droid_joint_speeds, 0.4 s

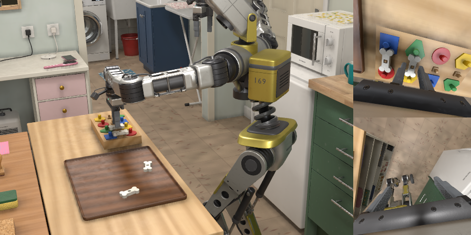R joints 126 57 -90 100 116 -115 49, 378 -278 346, 0 0 -100, 0 -100 0, 110. L joints 81 52 -86 93 -96 87 94, 476 274 66, 0 0 -100, 80 -60 0, 31. Torso joints 367. Base. Camera -745 1698 800, 51 -78 -36, -84 -54 -3

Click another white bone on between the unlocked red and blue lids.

[0.00, 0.00, 0.00, 0.00, 0.00, 0.00, 0.00, 0.00, -0.02, 0.48, 0.06, 0.53, 0.03, 0.05, 0.60, 0.72, 0.000, 0.000, 0.000, 0.000]
